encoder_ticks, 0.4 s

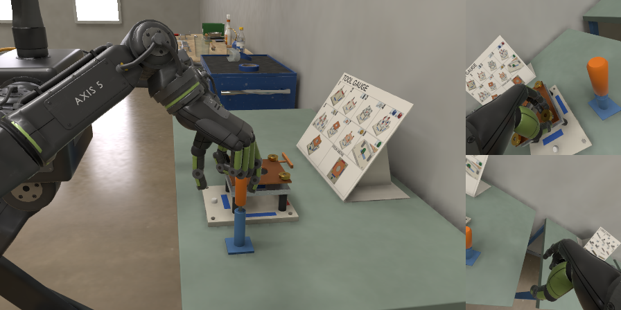R joints 83 88 -52 122 78 -91 47, 394 -401 247, 1 0 -100, 97 -26 1, 41, tips 15 9 124, 15 85 126, 7 44 74, -10 40 66, -22 39 60. L joints 87 3 -82 98 50 -99 89, 460 -91 129, 0 0 -100, -100 0 0, 21, tips 14 -28 124, 23 -63 125, 6 -63 126, -10 -43 56, -22 -42 51. Torso joints 392. Base. Camera 318 -952 517, 14 92 -37, 99 -14 2
2997,3044,1452,3441,2938,1010,2578,41,15,9,124,15,85,126,7,44,74,-10,40,66,-22,39,60,3033,2083,1116,3165,2620,917,3060,21,14,-28,124,23,-63,125,6,-63,126,-10,-43,56,-22,-42,51,392,0,0,2048

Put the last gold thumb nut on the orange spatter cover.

2997,3044,1452,3442,2938,1010,2578,40,14,9,124,15,85,125,7,44,74,-10,40,66,-21,39,60,3023,2084,1108,3166,2609,924,3063,6,16,-39,121,22,-58,124,6,-57,124,-10,-43,56,-21,-42,51,392,0,0,2048
